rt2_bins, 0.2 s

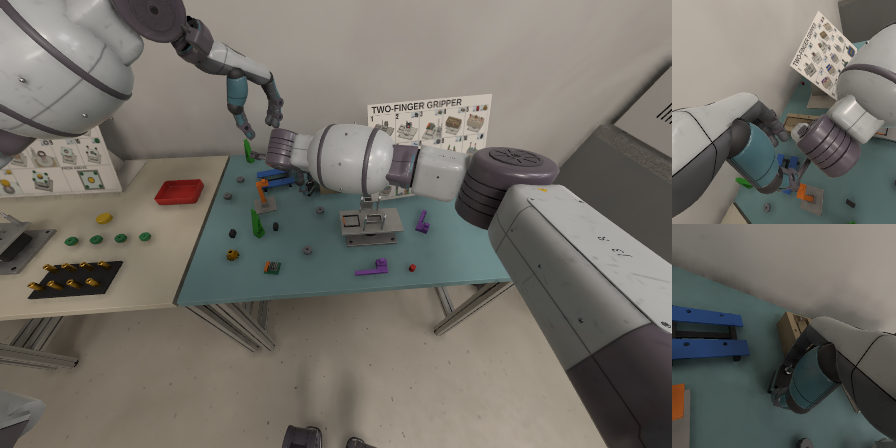R 776 217 40, 6 -1 -100, 98 -19 6, 20, tips 21 29 153, 23 86 155, 8 54 86. L 677 282 298, 0 0 -100, -90 43 0, 50, tips 22 -23 153, 30 -93 154, 6 -93 154. Base. Head 11 51. Camera 203 14 559, 62 12 -77, 18 -98 0

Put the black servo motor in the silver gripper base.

0 128 128 139 128 128 128 243 128 128 128 128 128 128 128 128 127 128 128 128 128 128 128 148 128 128 128 128 128 128 128 128 128 128 128 128 128 128
